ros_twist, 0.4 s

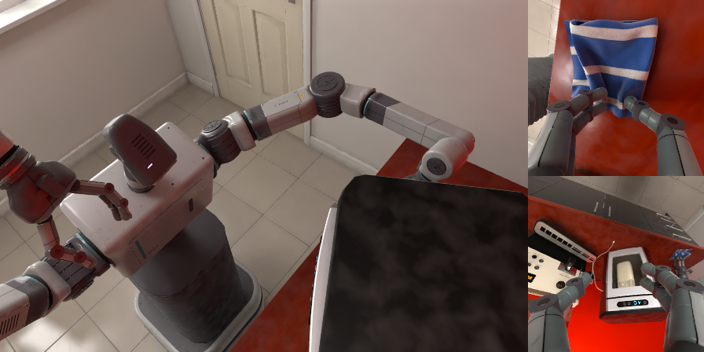R 339 -160 1362, 47 17 -87, -34 94 0, 69, tips 0 -44 146, 12 43 146, -12 43 147. L 606 456 938, -21 -8 -98, 91 35 -22, 23, tips 0 20 145, 12 -20 146, -12 -21 146. Camera 763 -191 1868, -46 42 -78, 75 65 -9

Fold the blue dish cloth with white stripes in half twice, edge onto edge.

right_twist: {linear: {x: 0.000, y: 0.000, z: 0.000}, angular: {x: 0.00, y: 0.00, z: 0.00}}
right_gripper: {position: 0.069}
right_thumb: {thumb_x: 0.000, thumb_y: 0.000, thumb_z: 0.000}
right_index: {index_x: 0.000, index_y: 0.000, index_z: 0.000}
right_middle: {middle_x: 0.000, middle_y: 0.000, middle_z: 0.000}
left_twist: {linear: {x: 0.007, y: 0.002, z: -0.002}, angular: {x: 0.02, y: -0.03, z: 0.00}}
left_gripper: {position: 0.024}
left_thumb: {thumb_x: 0.000, thumb_y: 0.000, thumb_z: 0.000}
left_index: {index_x: 0.000, index_y: 0.000, index_z: 0.000}
left_middle: {middle_x: 0.000, middle_y: 0.000, middle_z: 0.000}
